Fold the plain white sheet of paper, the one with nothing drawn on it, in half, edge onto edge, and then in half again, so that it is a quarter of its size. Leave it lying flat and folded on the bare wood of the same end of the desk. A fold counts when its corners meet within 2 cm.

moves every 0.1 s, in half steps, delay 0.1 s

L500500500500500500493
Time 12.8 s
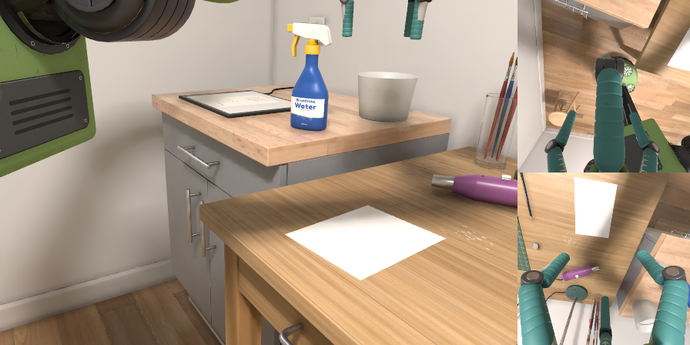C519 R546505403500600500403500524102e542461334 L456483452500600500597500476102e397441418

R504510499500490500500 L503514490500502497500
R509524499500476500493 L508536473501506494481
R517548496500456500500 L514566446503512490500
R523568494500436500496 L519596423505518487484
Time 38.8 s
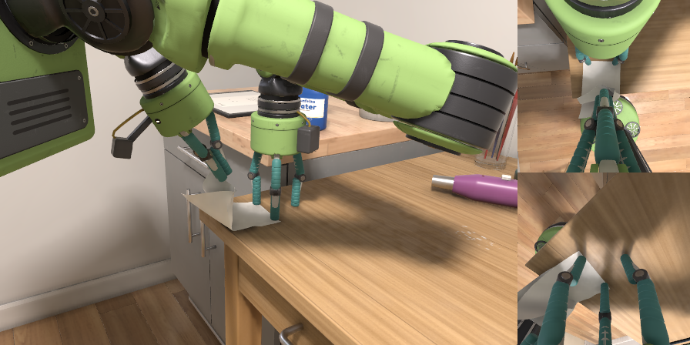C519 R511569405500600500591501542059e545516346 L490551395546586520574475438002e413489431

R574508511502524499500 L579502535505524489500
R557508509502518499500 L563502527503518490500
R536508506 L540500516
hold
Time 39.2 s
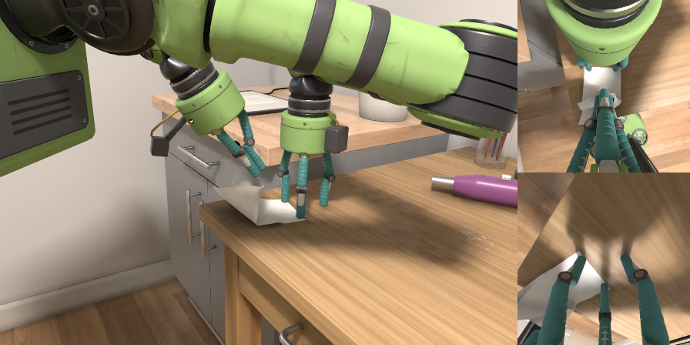C519 R521569407499600500596501529060e547511342 L502552401553583516564473428002e415491430

hold
hold
hold
L522502507499500496500
L538506512501500492500
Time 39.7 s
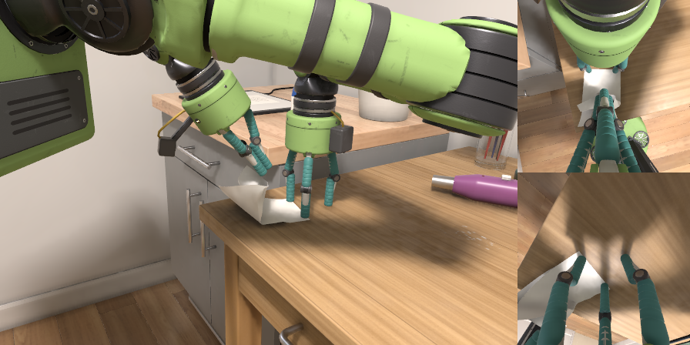C519 R522569407499600500596501529060e547511342 L503551401554583516564472428002e415491430

L546516514
L542528512503500493500
L529540506501500494500
L512542504
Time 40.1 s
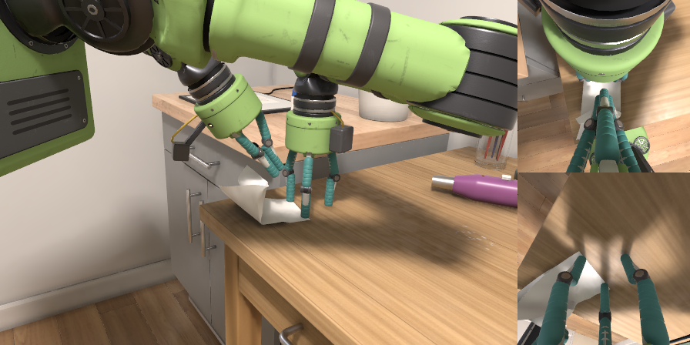C519 R522569407499600500596501529060e547511342 L509554403557581516563471428002e417494428

L491526494500500500500
L471506486500500503500
L455492478499500506500
L448488475497500507500
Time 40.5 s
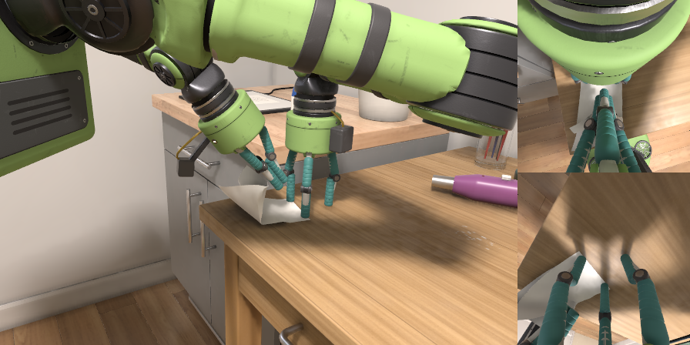C519 R522569407499600500596501529060e547511342 L508558402557580516562470428002e417496428

L444494473497500507500
L443504471497500507500
L444516473499500508500
L450526474499500508500
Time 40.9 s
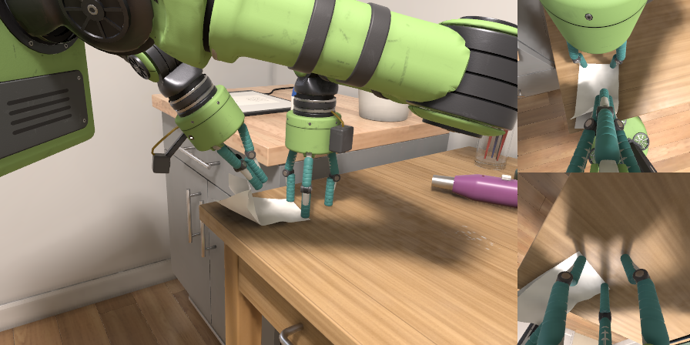C519 R522569407499600500596501529060e547511342 L500556398555582516563471428002e414494430

L457536477499500508500
L465542478497500507500
L474544484497500507500
L484544487497500507500
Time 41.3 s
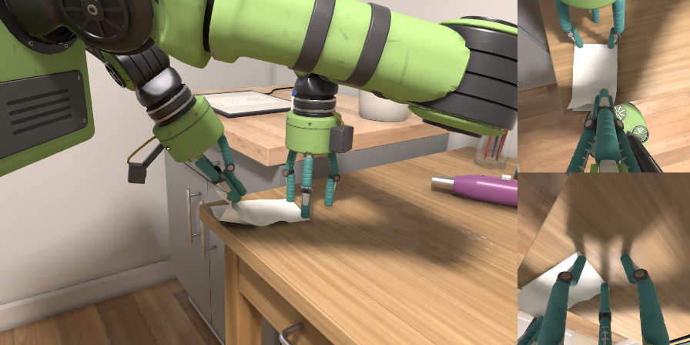C519 R522569407499600500596501529060e547511342 L493560394552584515564473428002e413495431

L490538490
L495534493
L498522497
hold
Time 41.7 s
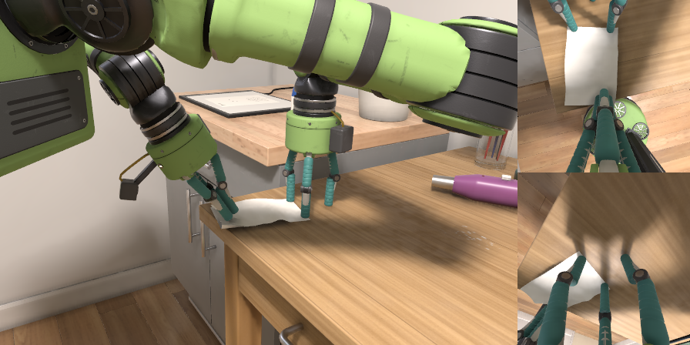C519 R522569407499600500596501529060e547511342 L490566392550586514565474428002e413498431

hold
hold
R503490500
R502472499500500497504
R489458495
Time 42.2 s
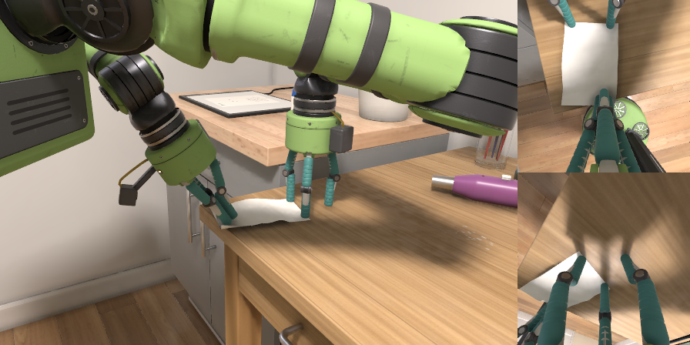C519 R522569407499600500596501529059e547511342 L490568392550586514565474428002e413499431

R473452490502500499508
R450466481 L500502500
R436484479
R433506478
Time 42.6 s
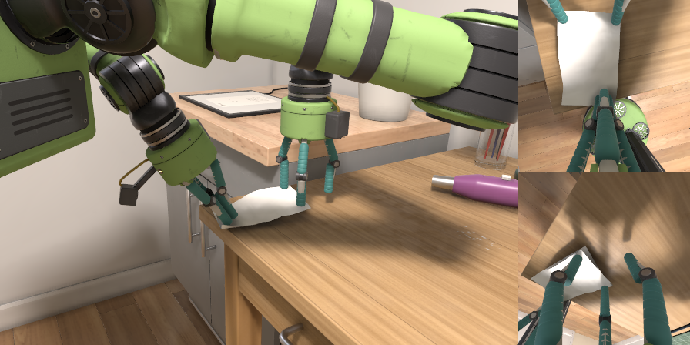C519 R518562406500600500596500529070e547510342 L490568392550586514565474428002e413499431

R441522483
R459534487
R475540493
R490538497
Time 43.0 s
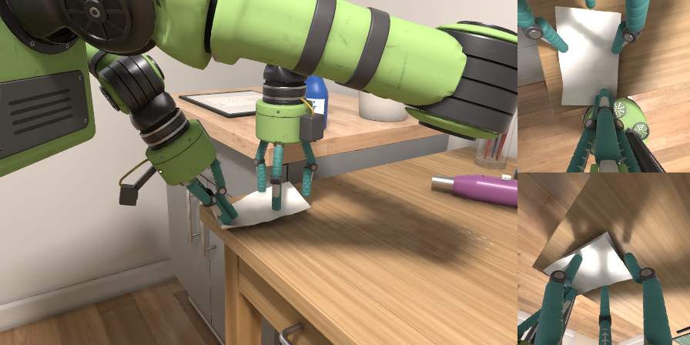C519 R510564403500600500596500529070e547513344 L490568392550586514565474428002e413499431

R496534498
R498522501 L492496499500498503500
L483488497
L463482496499498506500
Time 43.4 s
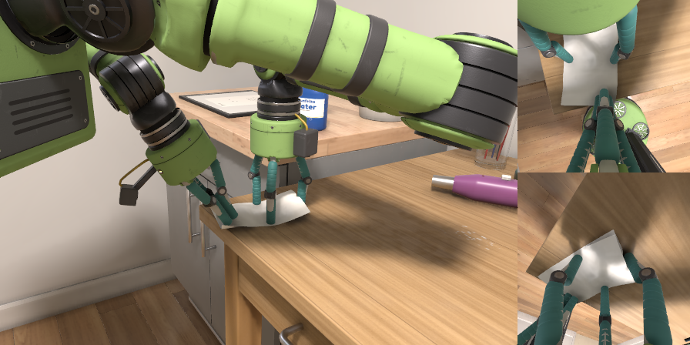C519 R509569403500600500596500529071e546515344 L490568392550586514565474429002e413499431

R498508501500500500497 L447482498499498506500
R493508497500502500508 L433494498497500510500
R488508494500502500490 L430508498498500511500
R480508489 L442526501498502511500
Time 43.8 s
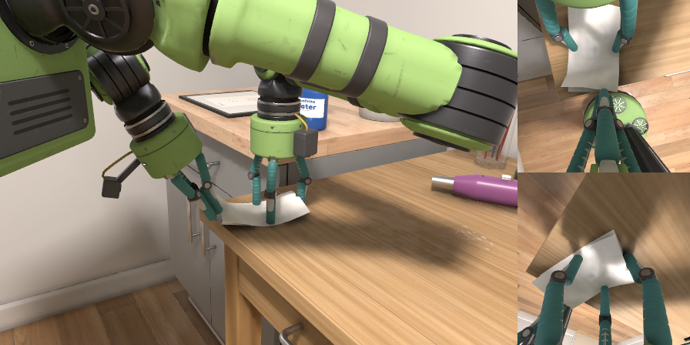C519 R509569403500600500596500529070e546515344 L483565391547587514566476429002e410497433

R475510486500502500505 L461540503497502510500
R475510486500502500508 L481548508
R476512487 L497548510
L506536508
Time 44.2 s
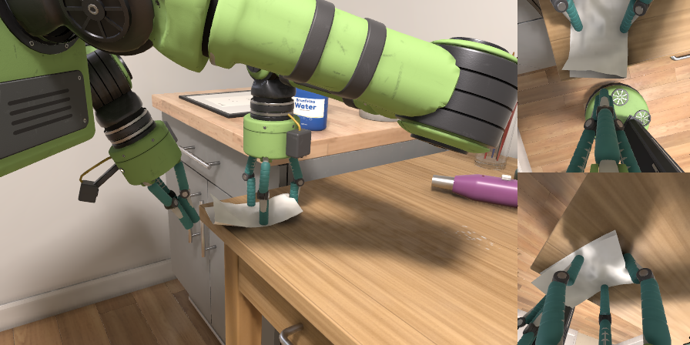C519 R506569401500600500596500528069e546516344 L476570392543590512567478429002e407498435

R491508494500500500497 L508524504
hold
R498508497
hold
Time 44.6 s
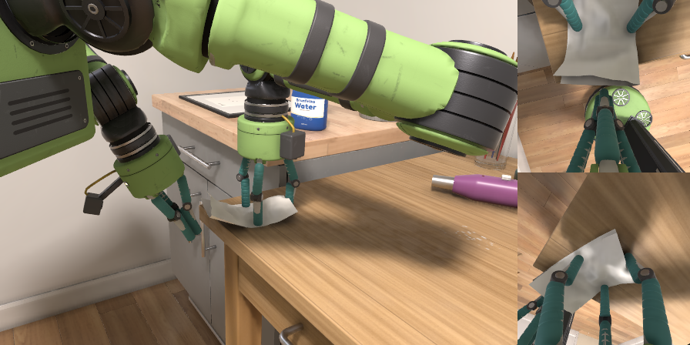C519 R504569401500600500596500527068e546516344 L476575393542590512567478429002e407501434

L501500502
hold
hold
R499500498
R500490497
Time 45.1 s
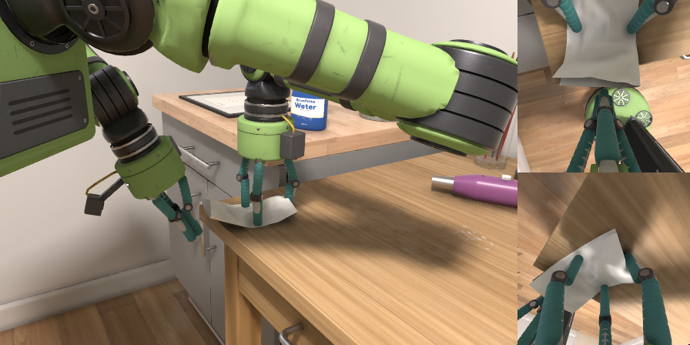C519 R504569401500600500596500527068e546516344 L477575393542590512567478429002e407501434

R506476501
R510462503500500497495
R508456504
R502460503
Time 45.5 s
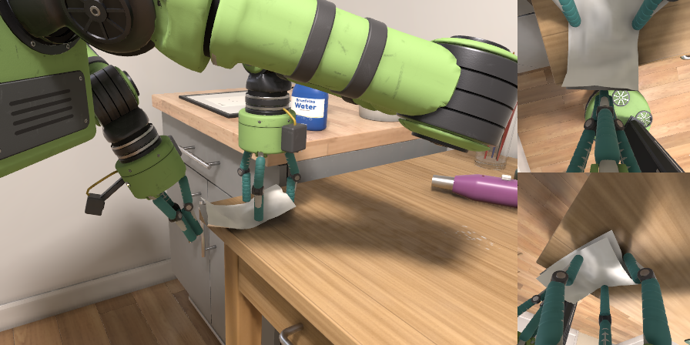C519 R505566401500600500596500527065e546515344 L477575393542590512567478429002e407501434

R500472503500500500500
hold
hold
R500500500500500500493
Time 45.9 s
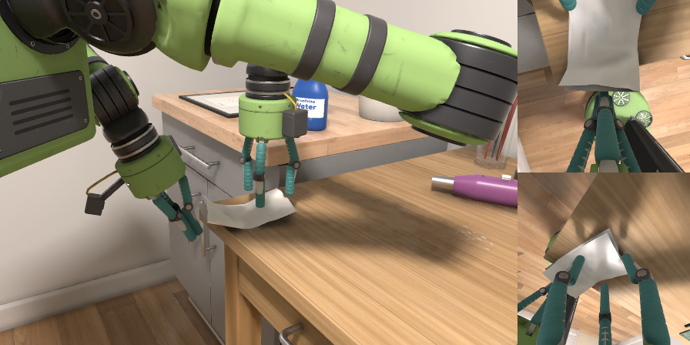C519 R505562401500600500596500527063e546514346 L477575393542590512567478429002e407501434

R500500500
hold
hold
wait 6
R495496493500500500496 L499500498
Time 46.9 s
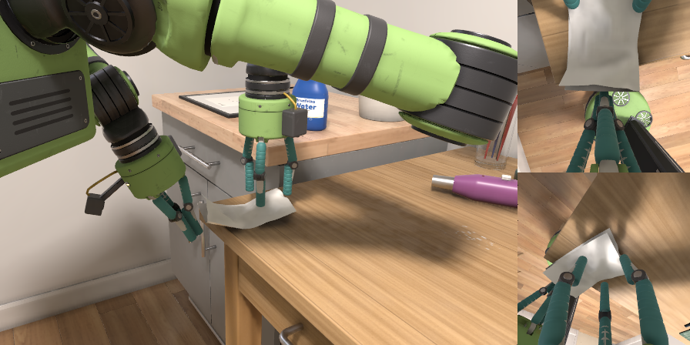C519 R505562401500600500596500527056e546514346 L477575393542590512567478429002e407501434

R491494487500500500490
R490500485
R491508487
R495522493 L500500500
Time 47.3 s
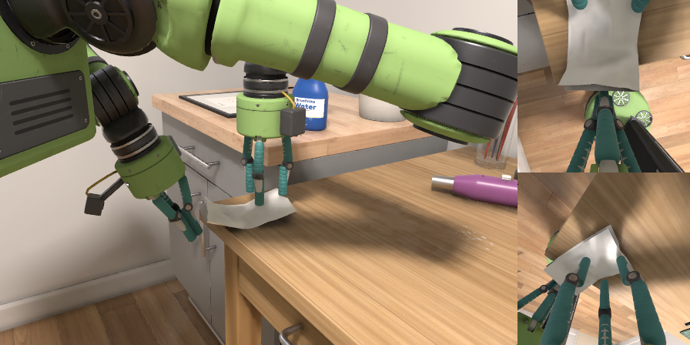C519 R504561399500600500596499527046e546513345 L477575393542590512567478429002e407501434

R499532498
R503536500
R506536501
R504530499
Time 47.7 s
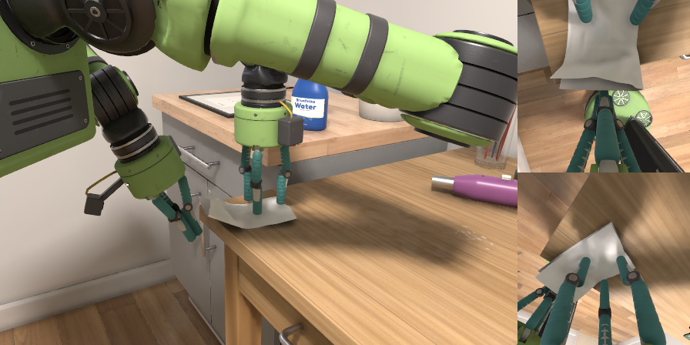C519 R503565399500600500596500527046e546514344 L477575393542590512567478429002e407501434

R503526500
R500518500
hold
hold
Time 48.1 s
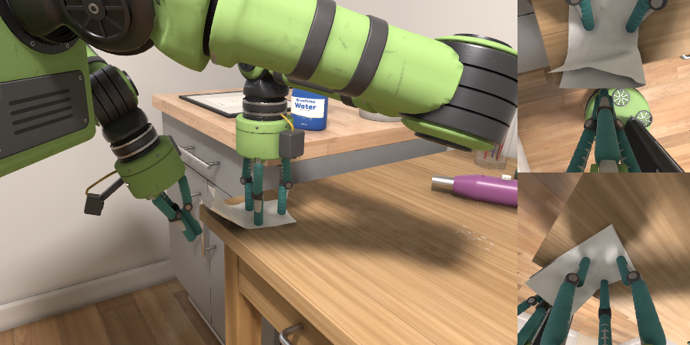C519 R504569399500600500596500527046e546515343 L477575393542590512567478429002e407501434

hold
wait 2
L507486500504500488500
L514472500509500474500
L526464502511500460500
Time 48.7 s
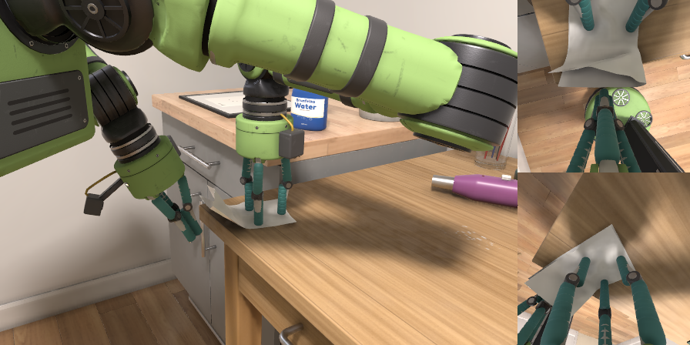C519 R504569399500600500596500527047e546515344 L477575393543589512567478429002e407501434

L534464503512500455500
L538468505509500464500
L539472507506500474500
L537472508503500483500
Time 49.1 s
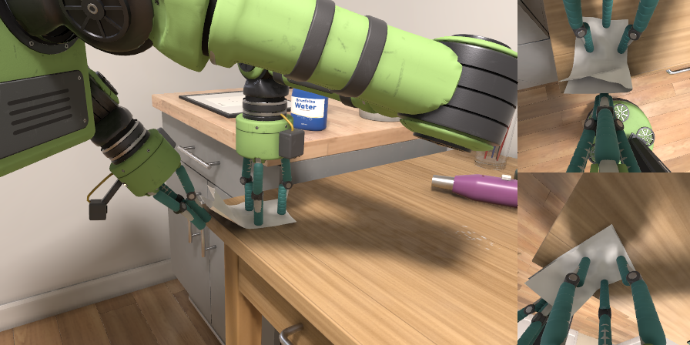C519 R504569399500600500596500527047e546515344 L481569393560578517561469427002e405503435

L535472507502500486500
L536470509504500485500
L540470511506500484500
L544472513506500481500
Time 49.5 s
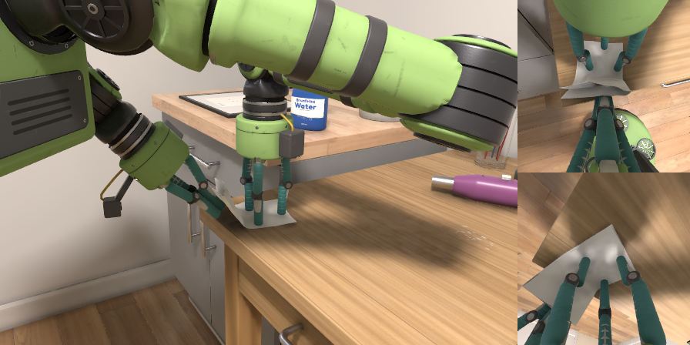C519 R504569399500600500596500527046e546515344 L486565394567572519558465427002e405503435

L542474512505500482500
L535478512505500482500
L529480509504500485500
L519484506504500488500
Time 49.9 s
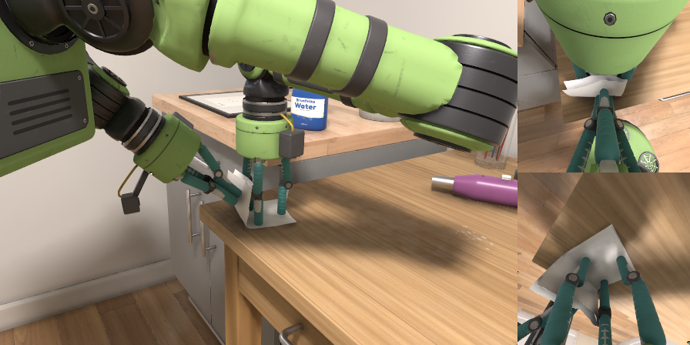C519 R504569399500600500596500527046e546515344 L492561396573565521555462426002e406504434

L510486503
L489492498498500504500
L471498494496500515500
L455508488492500527500
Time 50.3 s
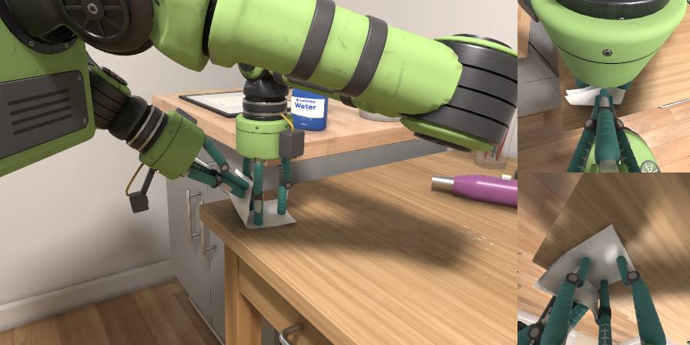C519 R504569399500600500596500527046e546515343 L494559396576561522553460425002e406504434

L448516485491500533500
L459516487492500527500
hold
hold
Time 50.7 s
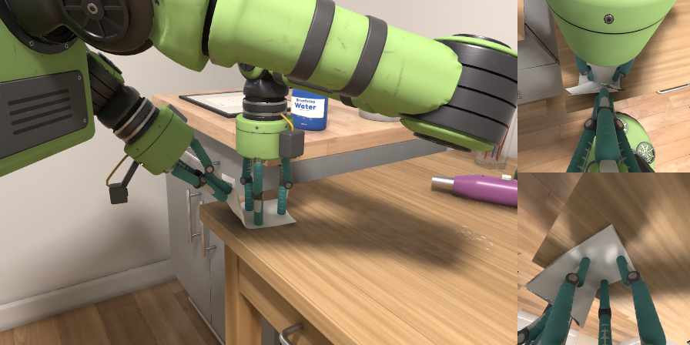C519 R504569399500600500596500527047e546515344 L487560394567572519558465427002e406500435

L497502500
hold
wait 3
L502502503
hold
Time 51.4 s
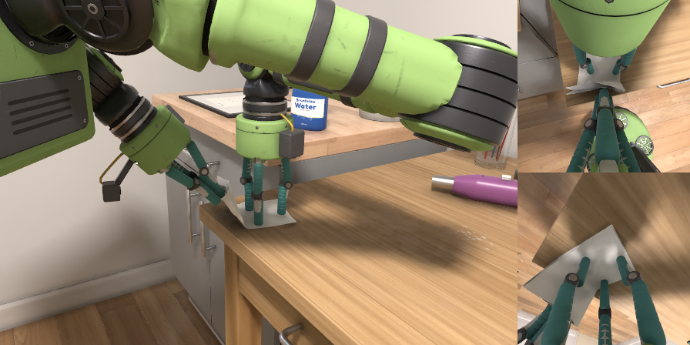C519 R504569399500600500596500527047e546515344 L486561394564574518559467427002e406499435

hold
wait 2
R493508500500498500500 L490510497499498506500
R483508500500494500500 L479522491498494511500
R466508500500488500500 L467538484494488516500
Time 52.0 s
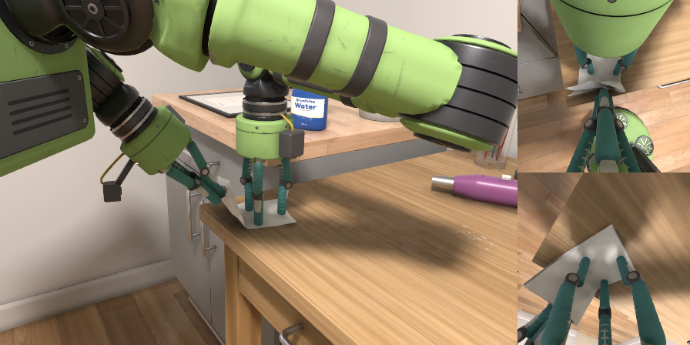C519 R504569399500600500596500527046e546515344 L486561394564575518560467427002e406499435

R452508497501484502500 L463552482494484516500
R446508499501482502500 L467560484495482513500
R447508498500484500500 L476560490497484507500
R458508500500486500500 L490550497500486500500
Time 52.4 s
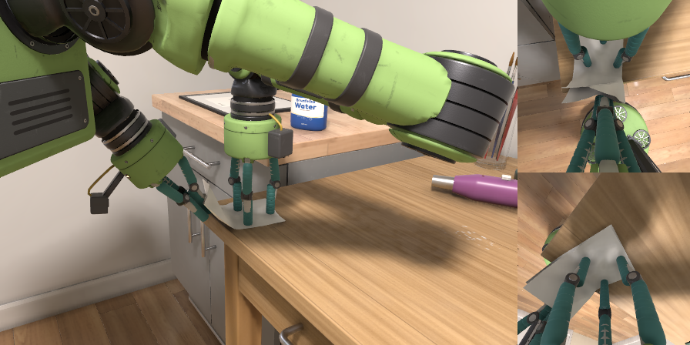C519 R498569399500600500594500534047e544519347 L481567392557580520567470432002e407503434

R468508500500490500500 L502538503503490493500
R480508499 L513522508504494492500
L519508509505498489500
L517496507
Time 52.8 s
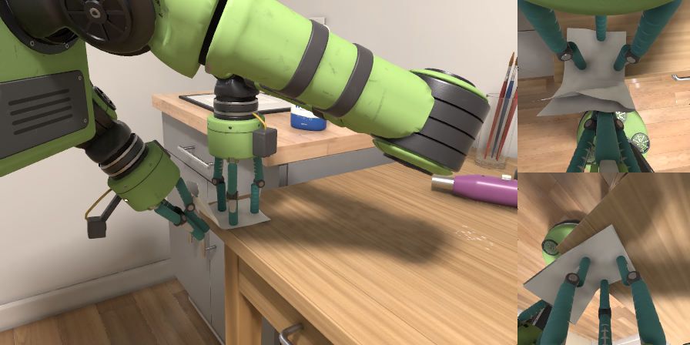C519 R493569399500600500592500540046e542523351 L480574392557579525571469436002e409509432

L513488505
L511482505
L509482506
L508482504
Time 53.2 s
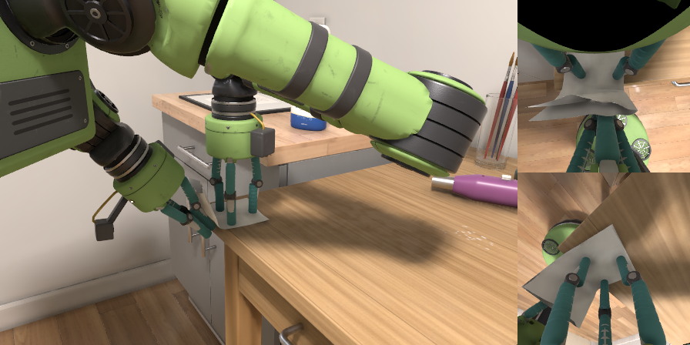C519 R493569399500600500592500540046e542523351 L482573392559577526570468436002e409508432

L508486504
L508488504
L508490504
hold
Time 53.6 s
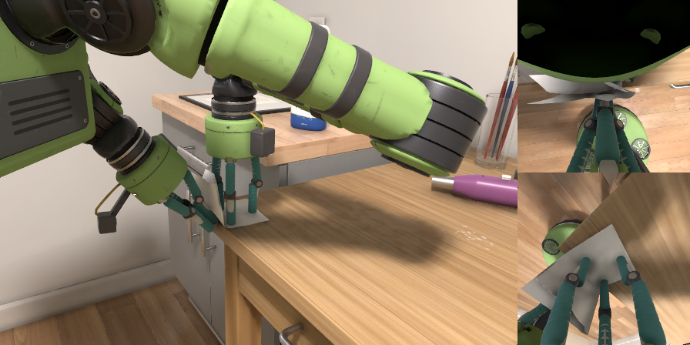C519 R493568399500600500592500540046e542523351 L483571393559577526570468436002e409507432

hold
hold
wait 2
L493500497
L485500493
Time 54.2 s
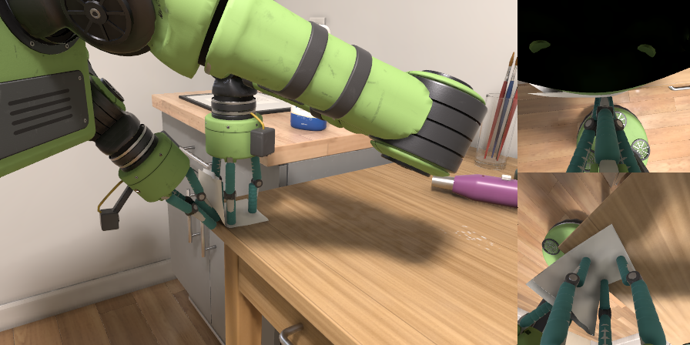C519 R493568399500600500592500540046e542523351 L484570393559577526570468436002e409506432

L472500488500500503500
L462500485497500507500
L459500483495500511500
L462500485495500511500
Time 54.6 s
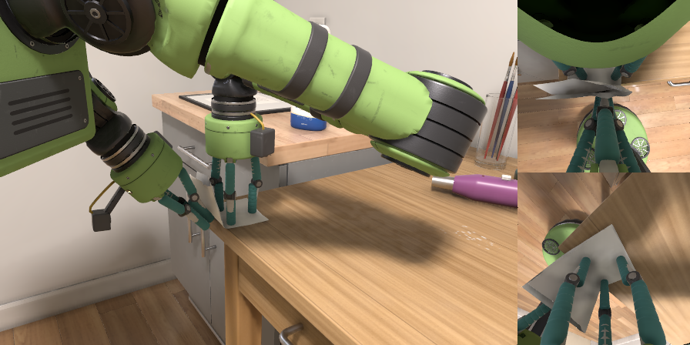C519 R493569399500600500592500540046e542523351 L480570391558578525570469436002e408506433

L472500488497500510500
hold
hold
hold
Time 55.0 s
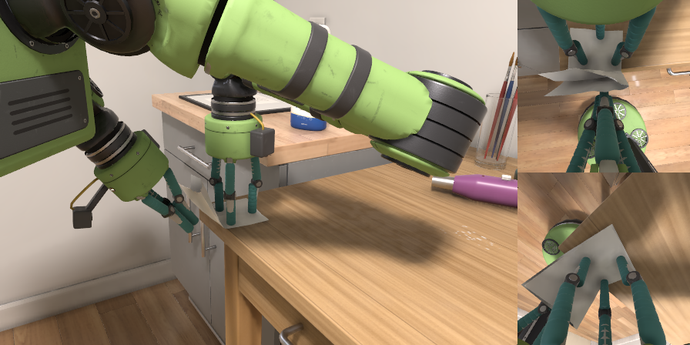C519 R493569399500600500592500540046e542523351 L475570389554581524572471437002e408505433

hold
L501502502493492497510
L500504503489484495512
L498508501483474490500
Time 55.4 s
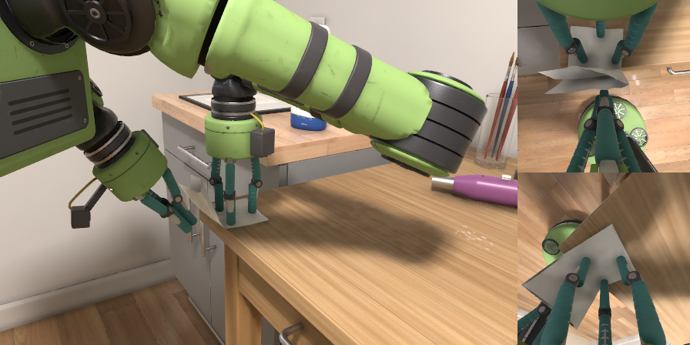C519 R493569399500600500592500540046e542523351 L475570389554581524572470438005e408506433

L497510502479466488511
L497512502475462486500
L497512502472460485511
L497512502471458484500
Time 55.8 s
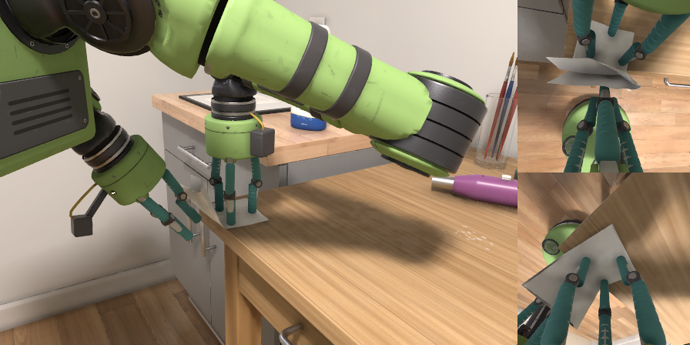C519 R493569399500600500592500540046e542523351 L475571390555580524580458458031e405513433

L498510504471458484510
L498512504471458484500
L499512506471458484510
L501512504471458484500
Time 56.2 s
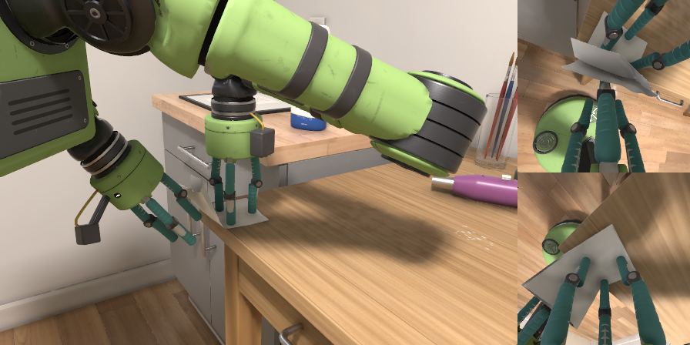C519 R493569399500600500592500540046e542523351 L474573390556579524583447480044e402519432

L501512504472458485511
L502512506471460484500
L502510506471460484507
L503510508471460484500
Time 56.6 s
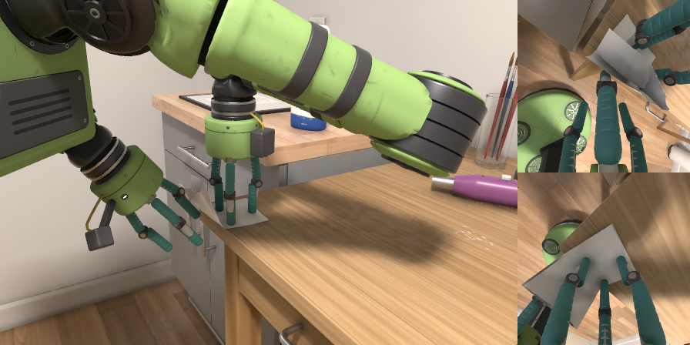C519 R493569399500600500592500540046e542523351 L474575391558578525579439509065e397528430

L506508508472462485500
L514502510479472488500
L520496511
L522486511495492496500
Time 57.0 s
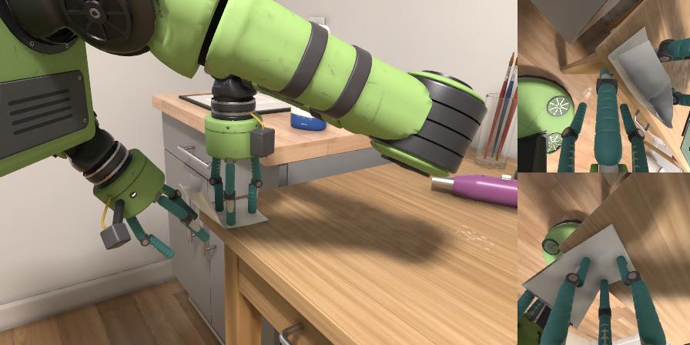C519 R493569399500600500592500540046e542523351 L475576392559577525571436529066e394533428

L521482509
L517480507
L515482507
L515484507
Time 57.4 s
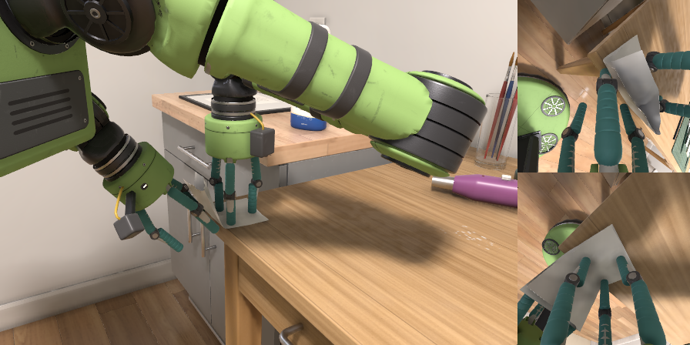C519 R493569399500600500592500540046e542523351 L478573393559577526570436531066e395532428

L515486507
L515488507
L512492506
L509494506
